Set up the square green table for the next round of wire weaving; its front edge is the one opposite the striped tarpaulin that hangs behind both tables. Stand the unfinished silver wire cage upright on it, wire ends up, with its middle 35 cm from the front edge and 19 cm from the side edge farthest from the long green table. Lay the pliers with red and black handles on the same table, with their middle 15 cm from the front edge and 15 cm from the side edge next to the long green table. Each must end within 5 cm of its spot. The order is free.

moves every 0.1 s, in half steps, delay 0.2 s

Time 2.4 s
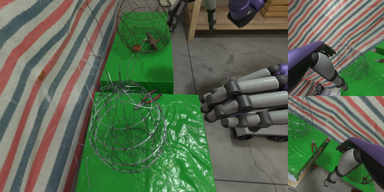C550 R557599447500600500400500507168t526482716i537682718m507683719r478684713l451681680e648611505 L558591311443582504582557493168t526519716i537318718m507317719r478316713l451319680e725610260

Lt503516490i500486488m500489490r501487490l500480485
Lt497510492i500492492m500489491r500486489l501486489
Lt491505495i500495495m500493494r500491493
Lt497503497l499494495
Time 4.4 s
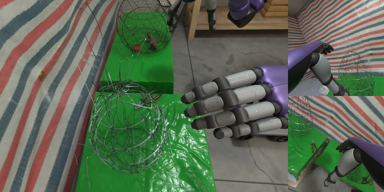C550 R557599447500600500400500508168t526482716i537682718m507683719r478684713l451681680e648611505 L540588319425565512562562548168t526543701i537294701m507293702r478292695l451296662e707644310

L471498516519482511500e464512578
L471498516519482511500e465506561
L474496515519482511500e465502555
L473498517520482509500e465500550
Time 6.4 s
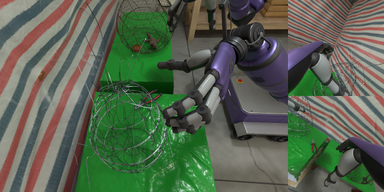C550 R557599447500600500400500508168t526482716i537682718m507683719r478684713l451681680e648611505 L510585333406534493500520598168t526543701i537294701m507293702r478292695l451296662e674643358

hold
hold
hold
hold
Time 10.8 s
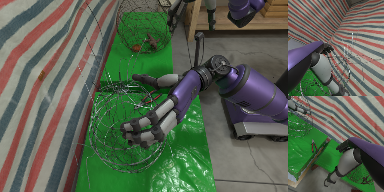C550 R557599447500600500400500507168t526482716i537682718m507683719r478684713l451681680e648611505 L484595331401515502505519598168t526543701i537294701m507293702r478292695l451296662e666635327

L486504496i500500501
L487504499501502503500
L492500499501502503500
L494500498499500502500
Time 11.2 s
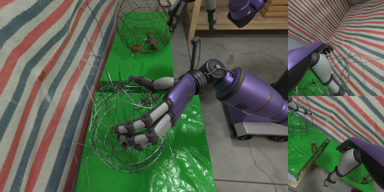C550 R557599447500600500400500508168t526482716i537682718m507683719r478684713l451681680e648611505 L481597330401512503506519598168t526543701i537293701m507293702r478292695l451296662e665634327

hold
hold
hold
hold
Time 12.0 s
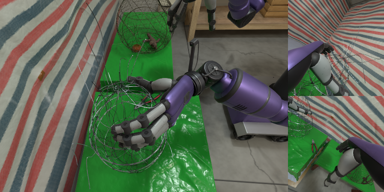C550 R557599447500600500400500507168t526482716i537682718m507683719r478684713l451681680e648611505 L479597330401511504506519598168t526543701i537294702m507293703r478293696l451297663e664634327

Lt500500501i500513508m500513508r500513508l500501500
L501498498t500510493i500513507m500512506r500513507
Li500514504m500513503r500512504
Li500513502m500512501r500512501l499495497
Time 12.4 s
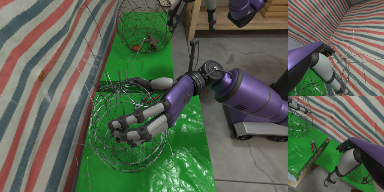C550 R557599447500600500400500507168t526482716i537682718m507683719r478684713l451681680e648611505 L480597330401511504506520598168t526533709i537313716m507312717r478311710l452310674e664634327

Li500510500m500512500r500512500
Li500512500m500513500r500512500
Li500512500m500513500r500499500
Li500506500m500501500r499501501l499501501
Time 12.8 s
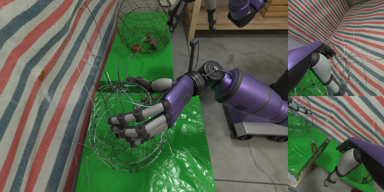C550 R557599447500600500400500507168t526482716i537682718m507683719r478684713l451681680e648611505 L479597330401511504506520598168t527543701i537330719m507328719r479326712l452309673e664634327

Lt500494503i500499501m500499501r500502501l500510507
Lt500487506i500503501m499502501r500502500
Lt500482507i500507501m499506500r500502500
Lr500503500
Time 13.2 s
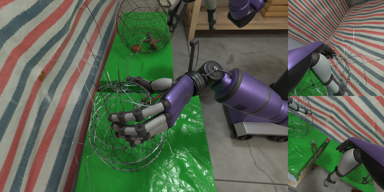C550 R557599447500600500400500507168t526482716i537682718m507683719r478684713l451681680e648611505 L479597330401511504506520598168t527540703i537337720m508332719r478326713l451315677e664634327

Lt499491503
Lt499494502i500502500m500503500
Lt498494502r500504501
Lm500504500
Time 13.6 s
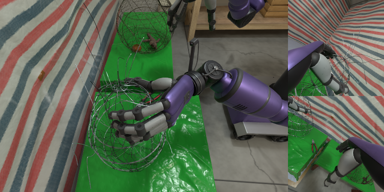C550 R557599447500600500400500507168t526482716i537682718m507683719r478684713l451681680e648611505 L479597330401511504506520598161t529528708i537344721m507336719r478326712l451318679e664634327

Lt497496501
Lm500505500
hold
hold
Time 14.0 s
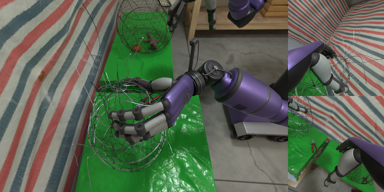C550 R557599447500600500400500507168t526482716i537682718m507683719r478684713l451681680e648611505 L479597331401511504506520598160t529526709i537344720m508336719r478325712l451318679e664634327

L501498498t496497501
L501494498
L502490496
L502484496
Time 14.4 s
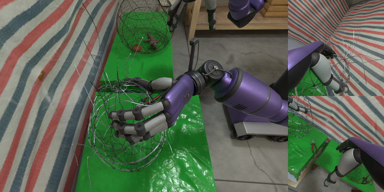C550 R557599447500600500400500507168t526482716i537682718m507683719r478684713l451681680e648611505 L479596331401511504506520598160t528527709i537345720m508336719r478325712l451318679e664634327

L503480499t499497501
L502478501m500504500e483490499
L502478501t501498500
L503482499t501497501m500501500
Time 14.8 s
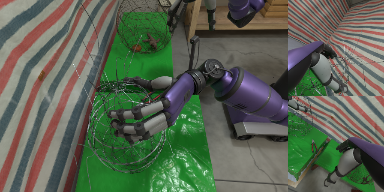C550 R557599447500600500400500507168t526482716i537682718m507683719r478684713l451681680e648611505 L479594330401511504506519598157t526525709i536346721m507337720r477326713l451318679e663634328

L502484501t500498500
L502484501t500497501i500501500
L502486501
L504490502
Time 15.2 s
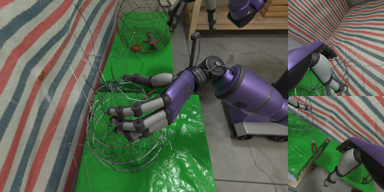C550 R557599447500600500400500507168t526482716i537682718m507683719r478684713l451681680e648611505 L479591330401510504506519598154t527523709i536346721m507340719r478328713l451319680e662633327

hold
Lt499500500r500501500
hold
hold
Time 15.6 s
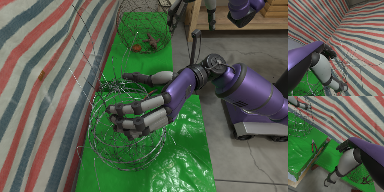C550 R557599447500600500400500507168t526482716i537682718m507683719r478684713l451681680e648611505 L479589330401511504506519598152t527521710i536346720m507340719r478329713l451319680e662633327

Lr500501500
hold
Lr500501500
Lr500501500
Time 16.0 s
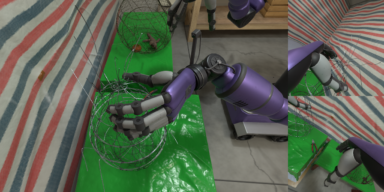C550 R557599447500600500400500507168t526482716i537682718m507683719r478684713l451681680e648611505 L480589330401511504506519598153t527522710i536346720m507340719r478330713l451319680e662633327

Lt502500500
Lt499500500
Lt500501500i500499500m500499500r500499500l500499499
Li500497500m500497500r500497500l500498498
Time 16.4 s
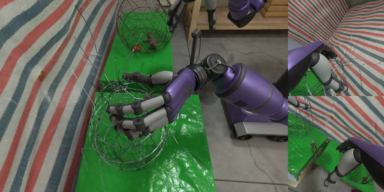C550 R557599447500600500400500507168t526482716i537682718m507683719r478684713l451681680e648611505 L480589330401511504506519598153t528522710i536346720m507340719r478331713l451319680e662633327

Li500496500m500496500r500495500l500496497
Li500495500m500495500r500495500l500495497
Lt499510496i500476498m500480500r500480495l500489493
Lt499518493i500468492m500467491r500467484l500484488
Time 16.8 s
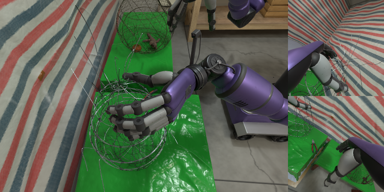C550 R557599447500600500400500507168t526482716i537682718m507683719r478684713l451681680e648611505 L479590330401511504506519598157t527523710i537343721m507337719r478327713l452316677e662633327

Lt499517493i500463484m500468486r500473485
Li500476485m500481487l499490492
Lt500503498i500488491m500487491r500494496
Lt500502499i500492494m500492495
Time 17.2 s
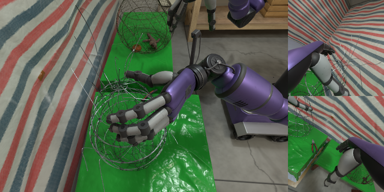C550 R557599447500600500400500507168t526482716i537682718m507683719r478684713l451681680e648611505 L480589330401511503505519598168t526541703i537305709m507303709r478296699l451299665e662633327

Li500495497l500499499
Lr500499499
hold
hold
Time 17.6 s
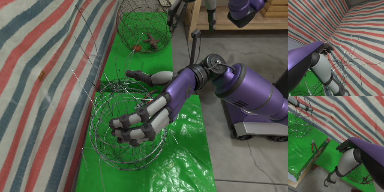C550 R557599447500600500400500507168t526482716i537682718m507683719r478684713l451681680e648611505 L479589330401511504506519598168t526543702i537294701m507293702r478292696l451297664e662633327

L516494498
L532492496
L550488495e523510488
L561484496e531512483
L567484496e537514485
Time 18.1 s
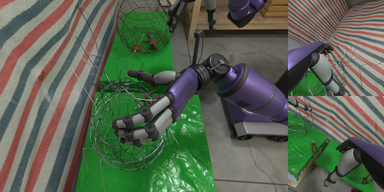C550 R557599447500600500400500507168t526482716i537682718m507683719r478684713l451681680e648611505 L483589330401511504506519598168t526543702i537294701m507293702r478292696l451297664e664634326

L566482494e535512485
L559470490502504496500e524504474
L551458487505510489500e513494460
L547444483505514485500e501482446
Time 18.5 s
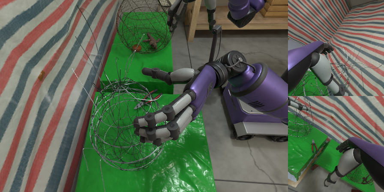C550 R557599447500600500400500507168t526482716i537682718m507683719r478684713l451681680e648611505 L496586329401511504506519598168t526543702i537294701m507293702r478292696l451297664e673637321

L546440485505516483500e494472439
L539438484504518480500
L530438485502518479500
L515436485501516477500e446444444
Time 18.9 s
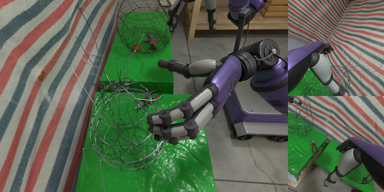C550 R557599447500600500400500507168t526482716i537682718m507683719r478684713l451681680e648611505 L507577327403521514516513598168t526543702i537294701m507293702r478292695l451297664e676635310

L500432489498516475500e426432450
L491428492497516472500e415424459
L491428490498516473500e414420467
L492428488498516473500e416416472
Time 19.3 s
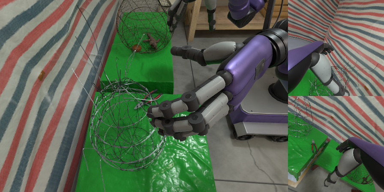C550 R557599447500600500400500507168t526482716i537682718m507683719r478684713l451681680e648611505 L511567325409533525529507596168t526543702i537294701m507293702r478292695l451297664e668624298

L494432489498516475500
L495440491498514480500
L499456493497510486500
R503498499 L500476496497504492500
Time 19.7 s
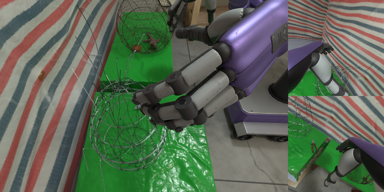C550 R557599447500600500400500508168t526482716i537682718m507683719r478684713l451681680e649611505 L509553324422552536542499591168t526543702i537294701m507293702r478292695l451297664e651607292

hold
hold
hold
hold
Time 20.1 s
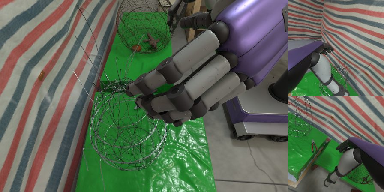C550 R557599447500600500400500508168t526482716i537682718m507683719r478684713l451681680e649611505 L509548324429558539546497589168t526543702i537294701m507293702r478292695l451297664e645599290

hold
Li499501501m500502501
Lt500495504i497506506m499520504r500516505l500501500
Lt501487510i493515512m500591488r499569505l501536520
Lt496477513i492523514m502617453r502624464l507601512
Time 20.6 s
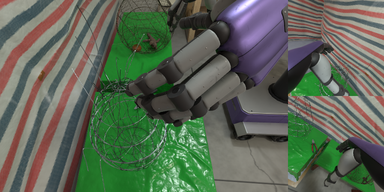C550 R557599447500600500400500507168t526482716i537682718m507683719r478684713l451681680e648611505 L509548324428558539546497589168t526543702i536294701m507293702r478292695l451297664e645600290

Lt497478511i493519510m504596432r504613424l511626463
Lt502488505r503561420l509588424
L502496501499500502500t504496502m501510477r502514461l505532436
Lm501503488
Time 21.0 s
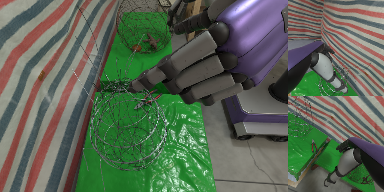C550 R557599447500600500400500507168t526482716i537682718m507683719r478684713l451681680e648611505 L509548324429558539546497589133t523522714i528315716m509412660r480416662l458401674e645600290

Lr501500496l501500495
L503498499r501500496l501500497
Ll501500497
Lr500500497l501500497
